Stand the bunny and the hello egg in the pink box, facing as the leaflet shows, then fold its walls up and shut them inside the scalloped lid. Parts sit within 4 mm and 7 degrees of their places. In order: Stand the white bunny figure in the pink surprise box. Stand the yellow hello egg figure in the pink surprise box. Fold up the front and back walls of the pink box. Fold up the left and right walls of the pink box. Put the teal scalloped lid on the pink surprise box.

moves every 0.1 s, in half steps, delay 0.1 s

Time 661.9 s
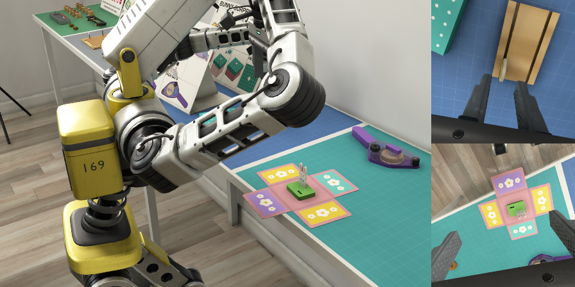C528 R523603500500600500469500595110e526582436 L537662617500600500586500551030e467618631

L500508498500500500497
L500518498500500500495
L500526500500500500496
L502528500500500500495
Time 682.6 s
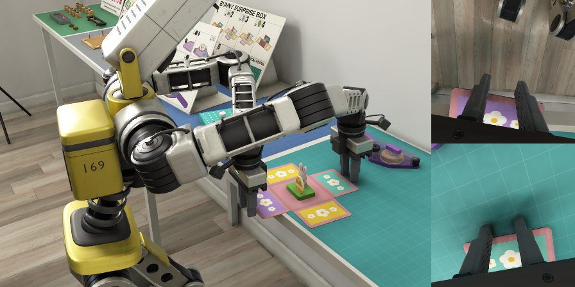C528 R577681529503600501538500408029e539603470 L510684501500600500462500593031e507619572

R498494500500500502500 L504494502
R498492500 L504492502500500498500
R496492500498500504500 L504490502
R496490500 L504490500
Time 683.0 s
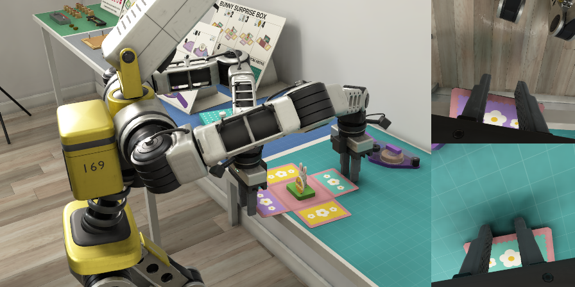C528 R577680528503600501538500408029e539603470 L510682501500600500462500593031e507618573

R498490500 L504490500502500498500
R500488500500500502500 L502490500
R500486498 L502488502500500498500
R498486500498500502500 L502488502500500498500
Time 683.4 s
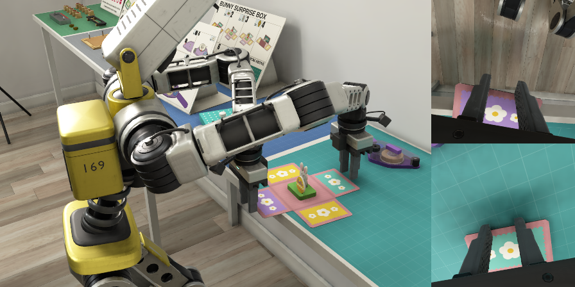C528 R577678528501600500538500408029e538602470 L511680501501600501462499593031e507616572

R498488500498500502500 L502490500
R498492500500500502500 L502492500500500498500
R498494498500500502500 L502494502
R498494498 L502494502
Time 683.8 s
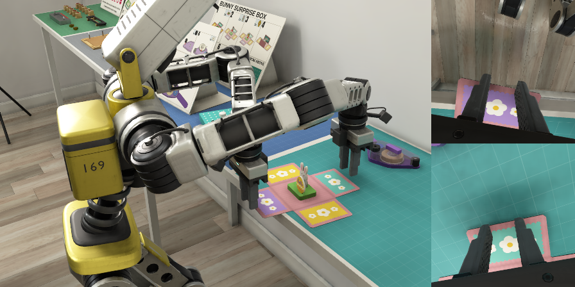C528 R576676528499600500538500408029e538601470 L511678502503600501462500593031e507615573

hold
hold
hold
R504504502 L498506498
R510510504500500498500 L494514498500500502500
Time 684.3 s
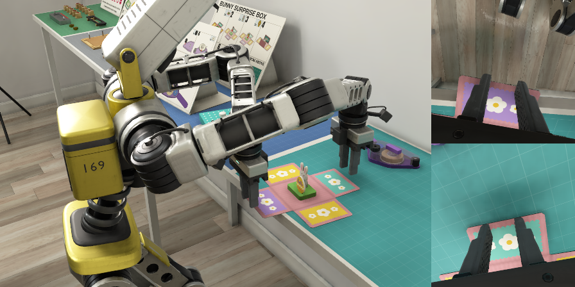C528 R576675528499600500538500408029e538601470 L512677502503600501462500593031e507615573

R512514506502500496500 L492518498500500504500
R510516504 L494518498498500506500
R506518502 L496518498
R502518502 L500518500
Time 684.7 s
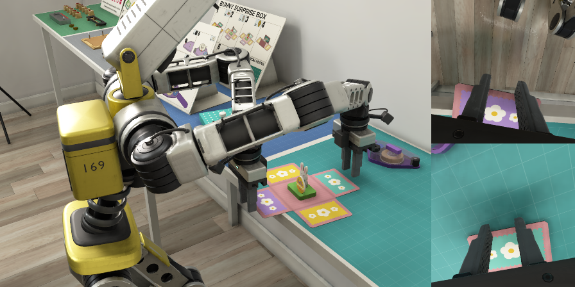C528 R578678529501600500538500408029e539604472 L510681501500600500462500593031e507618573

R502514500 L500516500
R502510500 L500512500
R500508500 L500508500
R498506500
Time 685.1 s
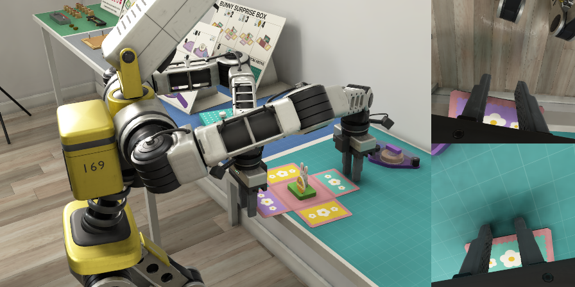C528 R579681529501600500538500408029e539605472 L510684501500600500462500593031e507620573

R496504500 L502502500
R496502498
L502500502
R496502498 L502500502
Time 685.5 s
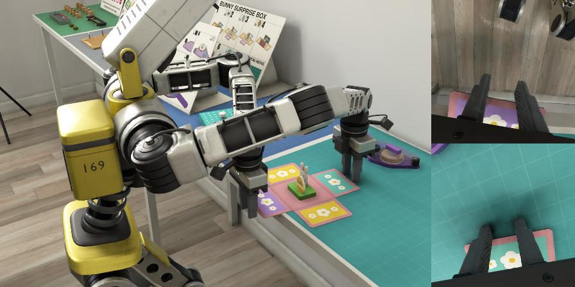C528 R578681529501600501538500408029e539605471 L511685501500600500462500593031e507620573

R496502498 L504500502
R496502498
hold
hold
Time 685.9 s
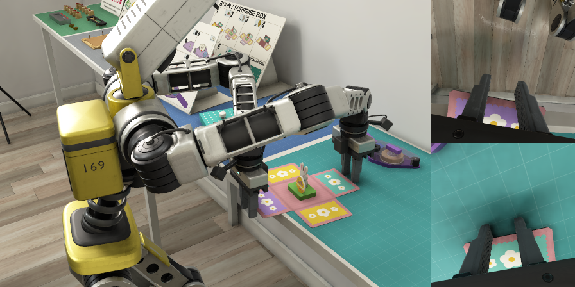C528 R578681529501600501538500408029e539605471 L511685501500600500462500593031e507620573

R496500498498500502500 L504498500
R496498498498500504500 L504496500500500498500
R496496500498500506500 L504496502502500496500
R496496500498500506500 L504494502502500494500
R496494500498500508500 L506494502504500492500
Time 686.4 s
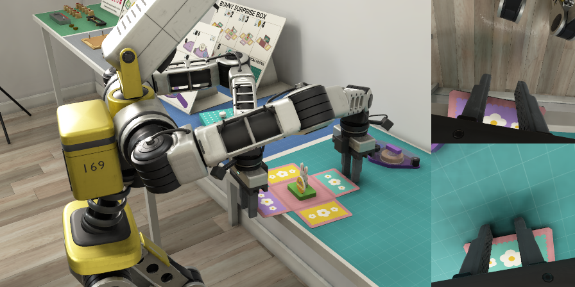C528 R578681529499600500538500407029e539605472 L511684501501600501462500593031e507619572

R494494500496498508500 L506492502504500492500
R494494500496500508500 L506492502504500492500
R496494500496500510500 L506492504502500492500
R496496498 L506496502502500494500
